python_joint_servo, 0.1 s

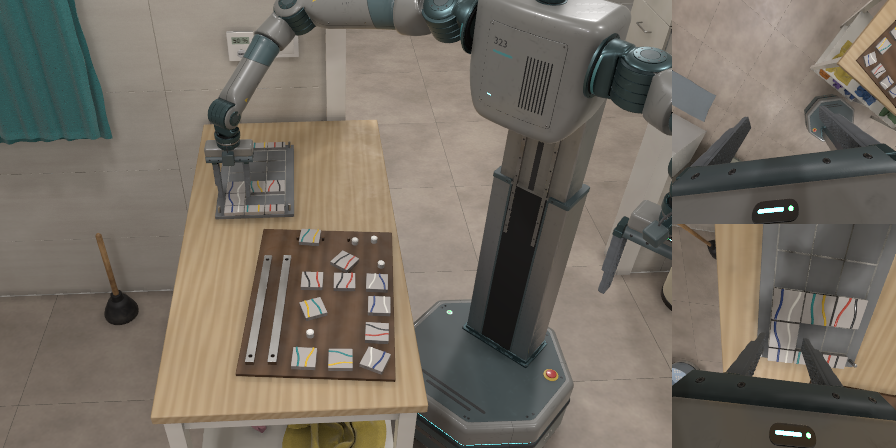R joints 53 76 -88 82 -94 55 -38, 456 -650 56, 0 0 -100, -70 71 0, 66. L joints 86 67 -61 100 93 -115 33, 539 487 477, 0 0 -100, 0 -100 0, 128. Torso joints 895. Base. Camera 1397 626 1262, -56 -52 -65, -68 73 0
right.servo_j([0.928, 1.335, -1.541, 1.427, -1.640, 0.956, -0.667])
right.gripper.move(0.066)
left.servo_j([1.499, 1.177, -1.062, 1.742, 1.622, -2.011, 0.570])
left.gripper.move(0.128)
torso.move(0.895)
base.move(0.000, 0.000, 0.000)

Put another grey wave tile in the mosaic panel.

right.servo_j([0.975, 1.318, -1.549, 1.534, -1.712, 1.008, -0.410])
left.servo_j([1.498, 1.176, -1.062, 1.740, 1.621, -2.010, 0.569])
